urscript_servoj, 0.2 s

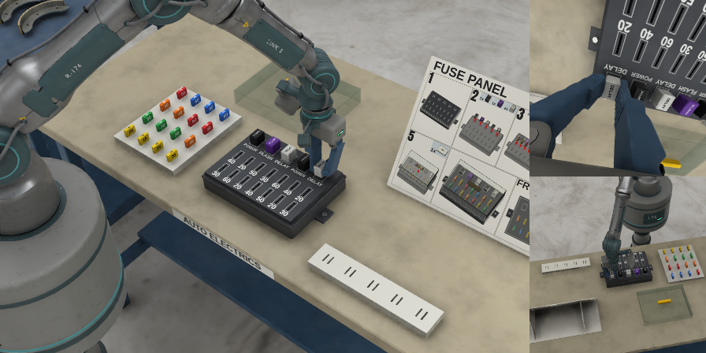R joints 41 51 89 1 40 -32, 490 -401 78, 0 2 -100, 18 98 2, 21. Torso joints 305. Base. Camera -552 -984 1221, 59 41 -70, 50 -86 -8
servoj([0.7222, 0.8980, 1.5561, 0.0200, 0.7010, -0.5535])
rq_move(196)
set_torso([0.305])
set_base([0.000, 0.000, 0.0000])

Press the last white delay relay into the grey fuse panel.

servoj([0.7229, 0.9166, 1.5536, 0.0212, 0.6857, -0.5558])
rq_move(255)
